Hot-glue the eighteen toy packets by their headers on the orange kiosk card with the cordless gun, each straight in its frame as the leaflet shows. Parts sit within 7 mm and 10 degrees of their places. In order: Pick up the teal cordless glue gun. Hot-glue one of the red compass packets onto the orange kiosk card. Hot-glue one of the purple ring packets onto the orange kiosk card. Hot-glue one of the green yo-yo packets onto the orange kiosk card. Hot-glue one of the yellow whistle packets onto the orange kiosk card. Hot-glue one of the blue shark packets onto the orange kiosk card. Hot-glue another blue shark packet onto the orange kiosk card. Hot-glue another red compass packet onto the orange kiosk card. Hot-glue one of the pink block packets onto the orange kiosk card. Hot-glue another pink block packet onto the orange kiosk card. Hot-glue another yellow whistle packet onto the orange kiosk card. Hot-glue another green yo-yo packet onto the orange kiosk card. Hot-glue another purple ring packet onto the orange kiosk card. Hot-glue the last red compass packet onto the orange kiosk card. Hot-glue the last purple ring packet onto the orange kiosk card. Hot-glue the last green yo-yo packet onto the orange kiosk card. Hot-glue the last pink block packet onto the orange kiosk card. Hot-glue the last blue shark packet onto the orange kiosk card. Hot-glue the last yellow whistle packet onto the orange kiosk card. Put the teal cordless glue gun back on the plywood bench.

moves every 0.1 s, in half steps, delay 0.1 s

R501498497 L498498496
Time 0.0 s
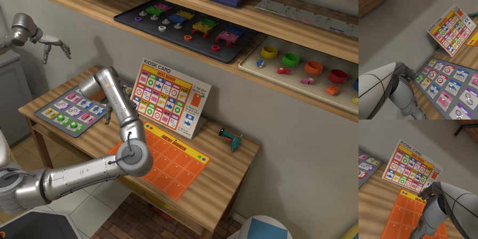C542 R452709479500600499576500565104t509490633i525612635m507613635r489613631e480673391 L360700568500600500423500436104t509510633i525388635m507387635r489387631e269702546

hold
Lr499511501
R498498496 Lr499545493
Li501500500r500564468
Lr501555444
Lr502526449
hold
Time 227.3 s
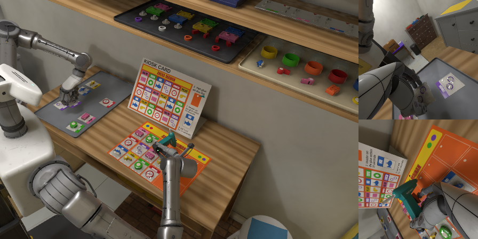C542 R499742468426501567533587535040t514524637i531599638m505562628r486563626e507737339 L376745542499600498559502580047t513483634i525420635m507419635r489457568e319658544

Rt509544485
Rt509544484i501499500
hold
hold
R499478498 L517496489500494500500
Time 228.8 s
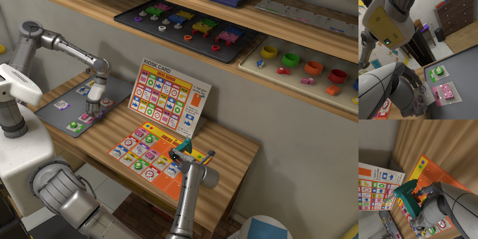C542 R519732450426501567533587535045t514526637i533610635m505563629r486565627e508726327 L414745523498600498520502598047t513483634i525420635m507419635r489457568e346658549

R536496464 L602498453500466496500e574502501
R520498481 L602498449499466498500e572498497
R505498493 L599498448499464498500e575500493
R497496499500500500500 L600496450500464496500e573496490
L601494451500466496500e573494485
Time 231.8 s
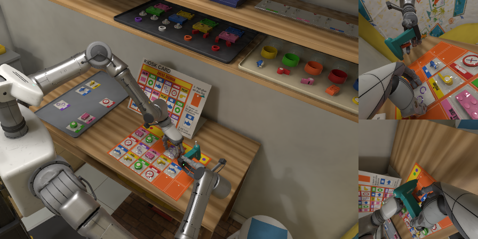C542 R527732442426501567533588535045t514526637i533610635m505563629r486565627e507724324 L514760476501600499419502558047t513483634i525420635m507419635r489457568e428653507

L497502499
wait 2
Lt500498500i500501500m500501500
L498502501t500499500i500501500m500501500
Lt500501500i500499500m500499500
hold
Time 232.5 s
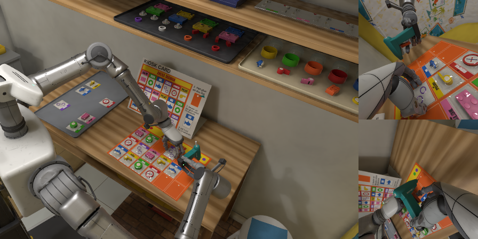C542 R527732442426501567533588535045t514526637i533610635m505563629r486565627e507724324 L514760476501600499419502558047t513483634i526420636m507419635r489457568e429654507

L494500501t500502500i500498500m500498500
L494496501t500502500i500498500m500498500
L495480503t499504500i500498500m500497500
L495460503i500498500e491480500
L489432510499502498500t500501500i500497500m500498500r500500501e475466513
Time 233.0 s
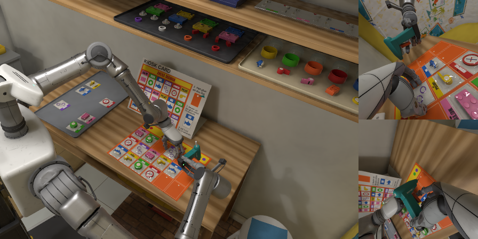C542 R527732442426501567533588535045t514526637i533610635m505563629r486565627e507724324 L514760476501600499419502558052t513485634i526418636m507417635r489457568e428653508

R494496501 L478420518500510500500t500498500r500500502e458472537
R485496514 L451434545500522500500m500499500
R471498532 L425460569500532500500r500500502
R458498550 L413484584500538500500t500499500e409560613
R448496557 L411496585498540501500e416568596
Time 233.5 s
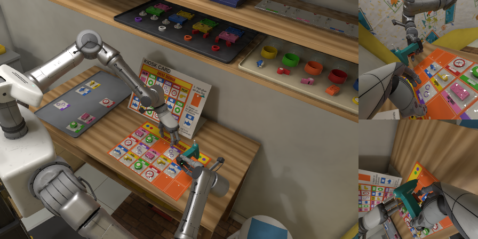C542 R525732445426501567533588535045t514526637i533610635m505563629r486565627e507725325 L506745484502600499427502568054t513485634i526415636m507415635r489457570e415648521

R447504556 L411500581499542503500e423568579
R451514549 L408500580499542503500e427558564
R465526533 L408500580499542503500e431550550
R483530515 L407500578499542503500e438542540
R495520503 L407500578499542503500e445536532
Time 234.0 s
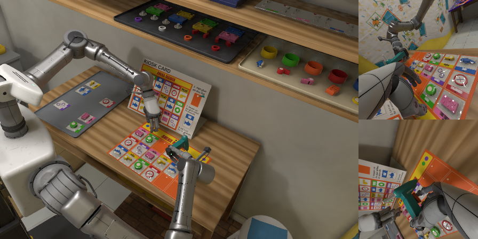C542 R514736458426501567533588535045t514526637i533610635m505563629r486565627e509729333 L484744505502600498456502590054t513484634i526415636m507415635r489457571e394661541

R497508499 L407500578499542503500e450528525
L406500581499540503500e454524521
L406500581501540502500e460520518
L408500580501542502500e464516514
L410500579502542504500e470516511
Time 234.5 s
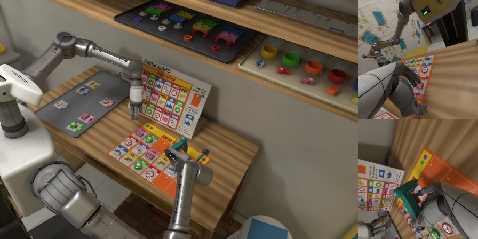C542 R513739459426501567533588535045t514526637i533610635m505563629r486565627e508731333 L461744525502600498490502599054t513484634i526415636m507415635r489457571e379667548

L410500579500542504500e475512508
L408500580502540504500e471510508
L406498581501542502500e472508507
L405498582501542502500e471506505
L406500581502540504500e473506505
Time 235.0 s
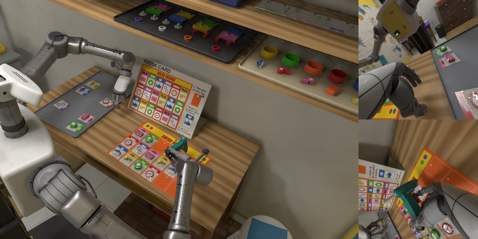C542 R513739459426501567533588535045t514526637i533610635m505563629r486565627e508731333 L438744546501600498526502596054t513484634i526415636m507415635r489457571e369669551

L413506575502538504500e478510505
L434518560502530504500
L454528541502520504500
L475522522501512502500
hold
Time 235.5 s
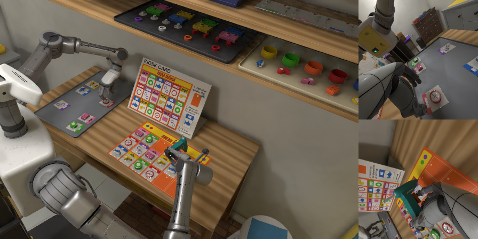C542 R513739459426501567533588535045t514526637i533610635m505563629r486565627e508731333 L420747563499600498552502585054t513484634i526415636m507415635r489457571e362671552

hold
hold
R499506498501498502500 L492516502
R498516496502498504500 L487536505
R499520498 L485548505501498502500
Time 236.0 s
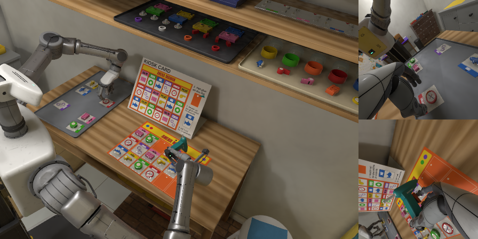C542 R513739459425501567532588536045t514526637i533610635m505563629r486565627e508731333 L419749564499600498554502584054t513484634i526415636m507415635r489457571e362672552

R499514498503500501500 L490546503
R499506498 L494538501e511516499
L497528499502500499500
L498514501
hold
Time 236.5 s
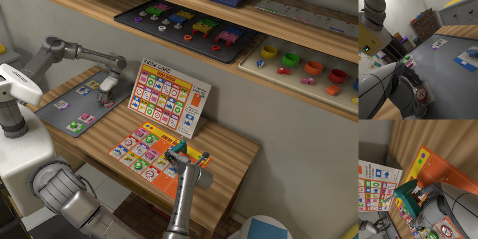C542 R513742458425498566531588537045t514526637i533610635m505563629r486565627e507734333 L417760565498600498553502584053t513484634i526415636m507415635r489457571e362677553

hold
hold
Rt504520495i492499500
Rt504524494i493491502
Rt505527493i496480503
Rt507535492i502479503
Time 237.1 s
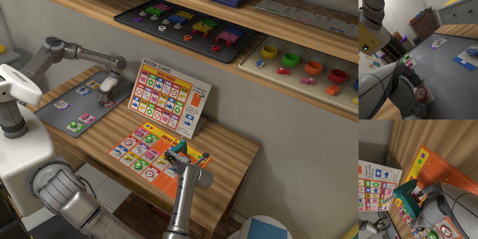C542 R513742458425499566531588537046t514523637i527608636m505561628r486563626e507734333 L417760565499600499554501584053t513484634i526415636m507414635r489457571e362677553

Rt508540490i502479501
Ri499481499 Lm499500500
Ri498480498
Rt508541489i498480497
Ri498480496
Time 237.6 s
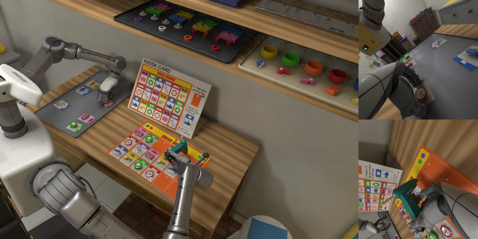C542 R513742458425499566531588537032t514523637i528581638m505561628r486563626e507734333 L417760565499600499554501584053t513484634i526415636m506414635r489457571e362677553

hold
Rt504522495i497486498
Rt505529493i497487499 Lm501500500
Rt506535491 Lt500499500i500502500m501501500
Rt508544488i498491498 L497506499t501495500i500505500m500505500
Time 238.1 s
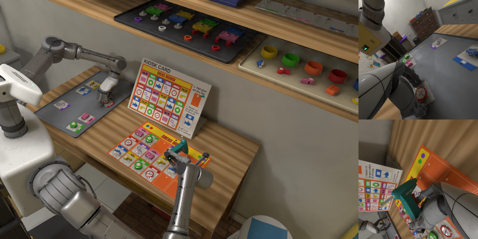C542 R513742458425499566531588537030t513520637i527573638m505559627r487561625e507734333 L417760565499600499554501584053t513484634i526415636m506414635r489457571e362677553

Lm500505500
Ri498490498 L497508499i500505500m500505500
Li500505500m500505500
L496506500t500499500i500501500m500501500
L496502500t500497500r500500499
L496492500r500499498
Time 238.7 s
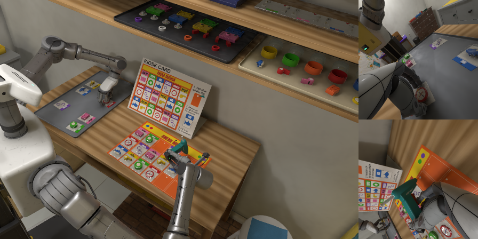C542 R513742458425498566531588537029t514521637i526574638m505560628r486562626e507734333 L417760565499600499554501584047t513483634i526420636m507420635r489457571e362677553

L495480498t500496500i500501500m500502500r500499497
L495456498i500502500
L497438499
L499432498r500500499
L499442498m500502499
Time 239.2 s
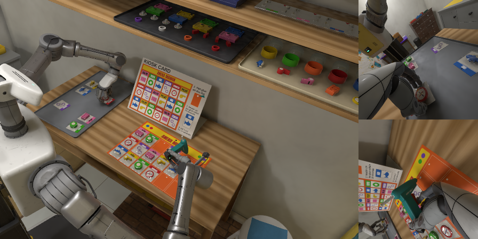C542 R513742458425499566531588537029t514521637i526574638m505560628r486562626e507734333 L416753565499600499554502584047t513482634i526420636m507419636r489456568e360674552

L500464500e507482496
L498484501
hold
hold
Rt505526495i500508500
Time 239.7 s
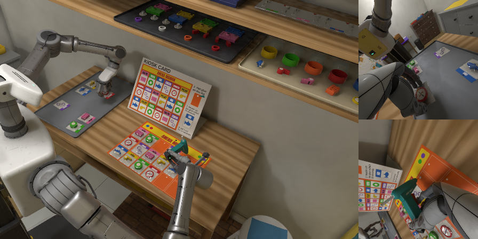C542 R513742458425499566531588537029t514521637i526574638m505560628r486562626e507734333 L417745565499600499554502584047t513483634i526420636m507419635r489456567e360669552

Rt507538490i501520501
Rt508543488i500520500
Ri498520498
Rt508543487i498520496
Rt508543486i500510499
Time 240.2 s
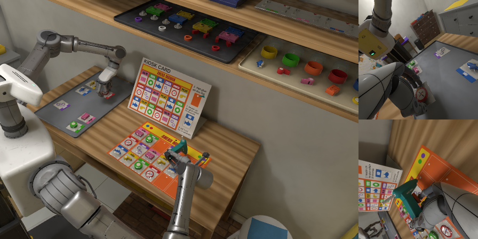C542 R513742458425499566531588537040t514524637i525599638m505562628r486564626e507734333 L417745565498600499554502584047t513483634i526420636m507419635r489456567e360669552

Rt508544486i502503500
Rt509544485i502500500
Rm501485491
hold
hold
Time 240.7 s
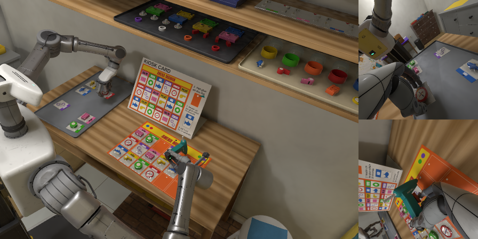C542 R513742458425499566531588537043t514526637i527606637m506564629r486565627e507734333 L417745565498600499554502584047t513483634i526420636m507419635r489456567e360669552

R498476501 L513498487500496500500
R498456496 L530496471500488500500
R500448473 L553494453500480500500
R498456447 L566494440500474500500e536500495
R498472425 L576496428500470500500e544496494
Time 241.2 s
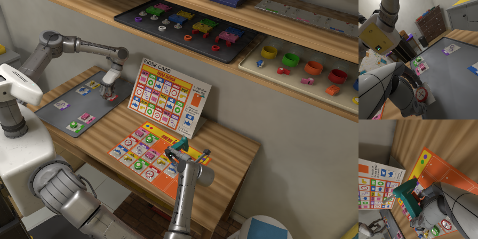C542 R513735455425499566531588536044t514526637i527606637m508565629r486565627e508730331 L424744559498600499545502589047t513483634i526420636m507419635r489456567e362670552

R494488413 L578496423499466498500e539496494
R493496407 L579498422499466498500e539502494
R493496405 L581498425499466498500e541504493
R493498405e457484432 L582500427499466498500e547502492
R495498406 L584500426499466498500e548502489
